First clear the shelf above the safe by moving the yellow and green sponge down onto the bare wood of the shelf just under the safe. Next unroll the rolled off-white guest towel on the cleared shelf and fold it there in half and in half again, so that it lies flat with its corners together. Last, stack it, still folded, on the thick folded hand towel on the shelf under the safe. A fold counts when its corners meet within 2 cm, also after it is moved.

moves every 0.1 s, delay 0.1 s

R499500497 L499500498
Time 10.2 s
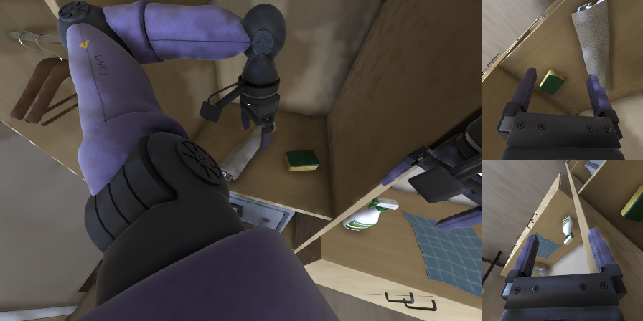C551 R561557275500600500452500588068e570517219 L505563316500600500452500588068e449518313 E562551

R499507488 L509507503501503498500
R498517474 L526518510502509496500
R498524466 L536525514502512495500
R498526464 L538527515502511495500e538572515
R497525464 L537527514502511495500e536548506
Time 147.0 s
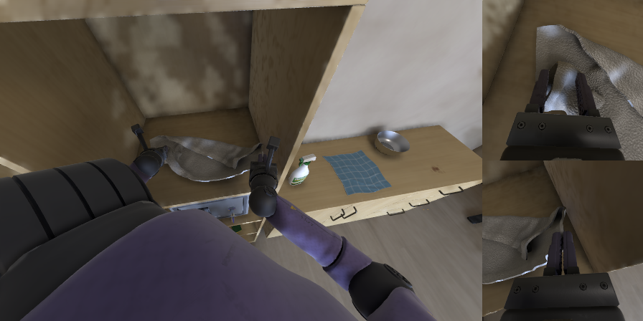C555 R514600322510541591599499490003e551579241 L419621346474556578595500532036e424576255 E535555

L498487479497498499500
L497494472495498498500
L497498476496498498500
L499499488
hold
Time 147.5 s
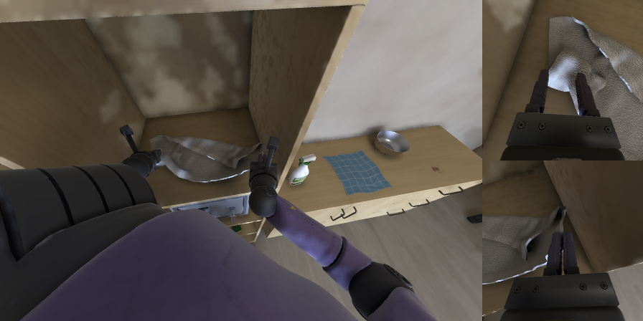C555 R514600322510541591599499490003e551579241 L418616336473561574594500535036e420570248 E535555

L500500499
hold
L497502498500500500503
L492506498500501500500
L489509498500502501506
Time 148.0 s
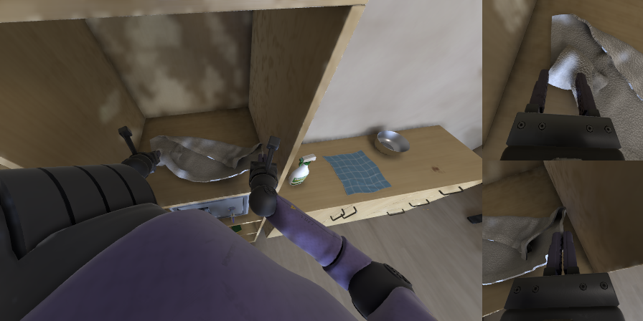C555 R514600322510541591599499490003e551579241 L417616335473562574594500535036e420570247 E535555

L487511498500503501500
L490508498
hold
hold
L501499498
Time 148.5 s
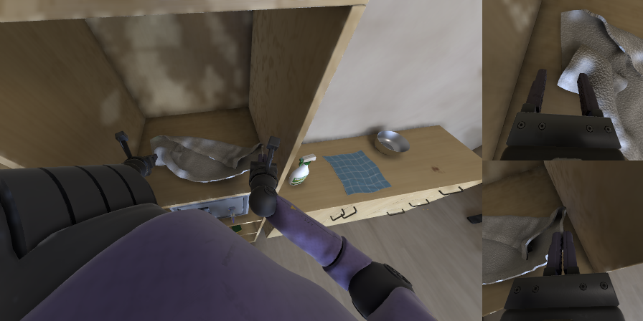C555 R514600322510541591599499490003e552579241 L412621336475562575595501532042e419569248 E535555

hold
L500503498500501499497
L500509499499504498500
L500513500499506497500
L501514499499506497496
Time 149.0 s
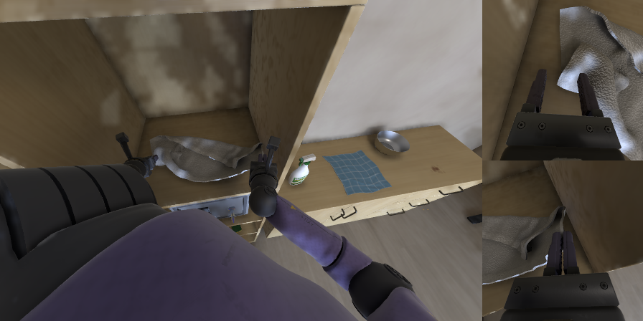C555 R514600322510541591599499490003e551579241 L412623336478562575596499529040e419569250 E535555

L501511499499504498500
L501504498499502499500
hold
hold
L500499498
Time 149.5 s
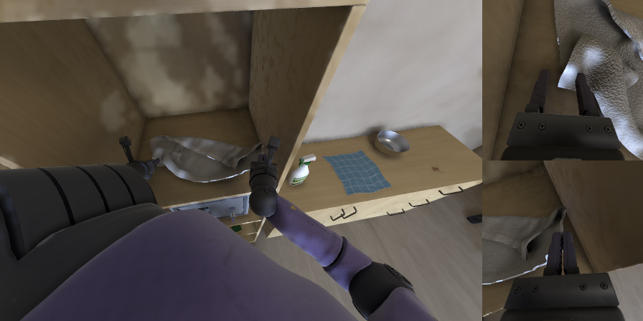C555 R514600322510541591599499490003e552579241 L412628336485564575597497523036e418568252 E535555

hold
L500500498
L500500498500500500493
hold
L501499498
hold
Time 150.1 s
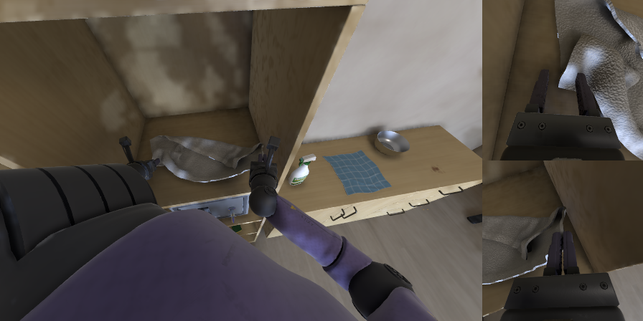C555 R514600322510541591599499490003e552579241 L412628336485564575597497523030e418568252 E535555

L501499498501500500493
hold
L500499498500500500500
hold
L501500498
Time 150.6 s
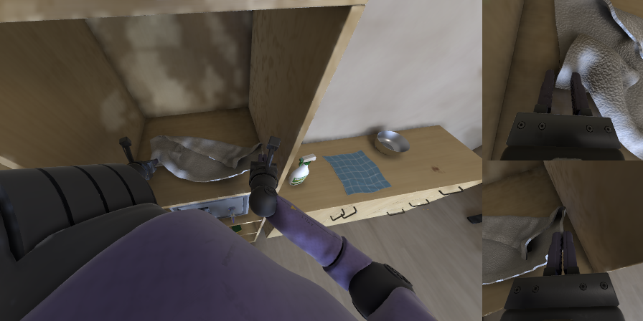C555 R514600322510541591599499490003e552579241 L412628336485564575597497523022e418568252 E535555

L501500498
L500500498
L500500498
L501500498
L501501498
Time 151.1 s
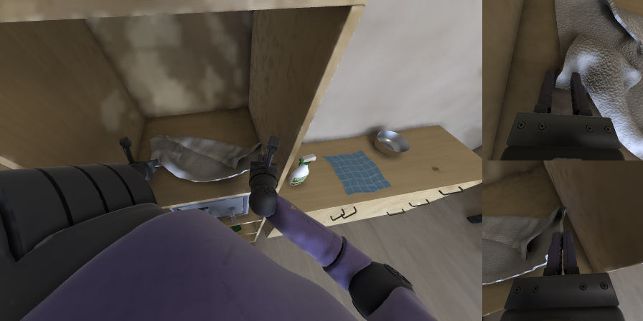C555 R514600322510541591599499490003e552579241 L412629336485564575597497523022e418568252 E535555

hold
L501501498
hold
L500500498
hold
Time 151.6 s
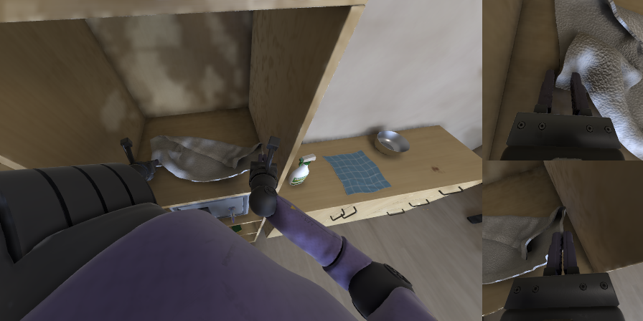C555 R514600322510541591599499490003e551579241 L412629336485564575597496523022e419569253 E535555

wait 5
L500501498
hold
hold
hold
L500500498
hold
hold
L501501498500500500497
L500501498500500500490
L500500498
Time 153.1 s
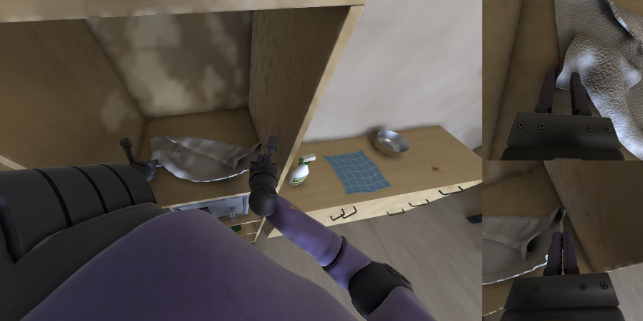C555 R514600322510541591599499490003e551579241 L412630337485564576597496523014e419569253 E535555

L500500498499500500509
hold
hold
hold
L501500498500499501490
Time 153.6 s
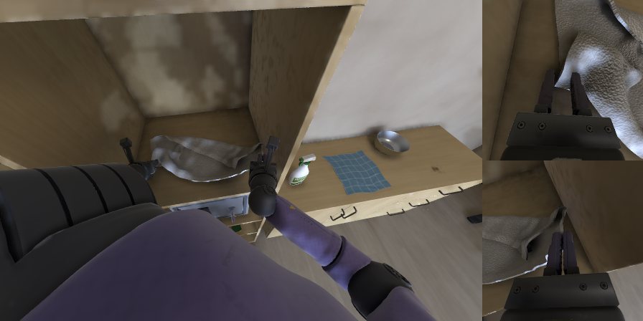C555 R514600322510541591599499490003e551579241 L412629336485564575597496523022e418569253 E535555

L501501498500499501490
L501501498500500500490
L500500498
hold
L499501498
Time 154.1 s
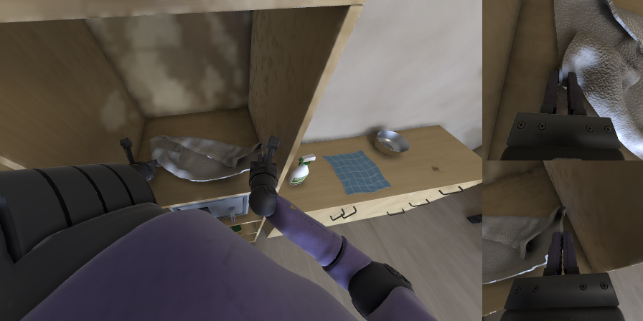C555 R514600322510541591599499490003e551579241 L412629336485564575597496523012e418569253 E535555

L499501498500500500495
hold
hold
L500501498499500501503
L500501498499500501495
hold
